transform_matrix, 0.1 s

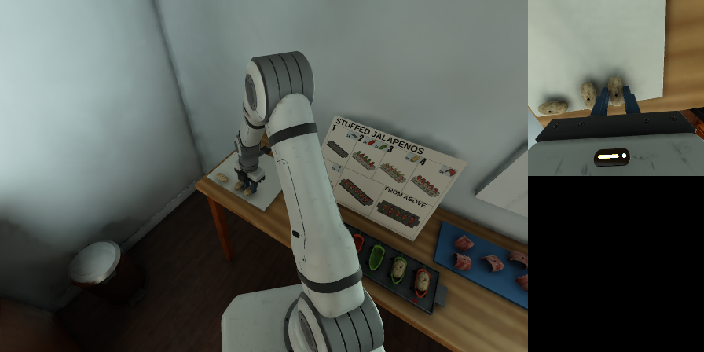R 569 99 858, 0 0 -100, -77 -64 0, 26. Base. Head -9 48. Camera 2 138 1568, 65 -11 -75, -16 -99 0
matrix: 0.641 -0.768 0.003 0.569 -0.768 -0.641 -0.001 0.099 0.002 -0.002 -1.000 0.858; gripper: 0.026
base: 0.000 0.000 0.000
head: -0.160 0.846

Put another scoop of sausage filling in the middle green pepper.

matrix: 0.641 -0.768 0.004 0.566 -0.768 -0.641 -0.001 0.097 0.003 -0.003 -1.000 0.888; gripper: 0.022
